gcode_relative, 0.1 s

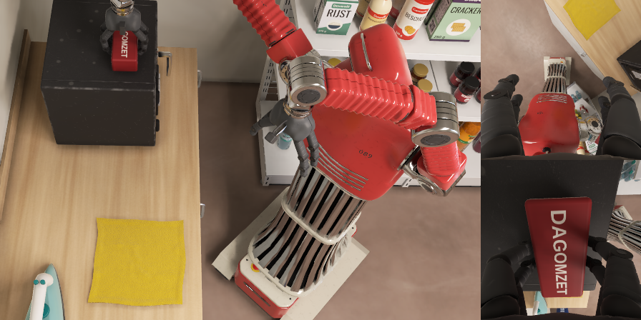R 343 -641 1227, 0 0 -100, -71 70 0, 64, tips 18 -40 146, 18 39 146, -18 40 146, -18 -40 146. L 396 -55 1431, 0 0 -100, 0 -100 0, 126, tips 18 74 147, 18 -74 147, -18 -74 147, -18 74 147. Camera 1056 229 2513, -45 -26 -86, -66 74 12

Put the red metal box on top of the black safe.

T1 G91 G1 X0.0 Y0.0 Z0.0 A0.0 B0.0 C0.0 S64.3
T1 M100 (index) 0.0 1.2 -0.9
T1 M100 (middle) 0.0 1.2 -0.8
T1 M100 (ring) 0.0 -1.5 -0.7
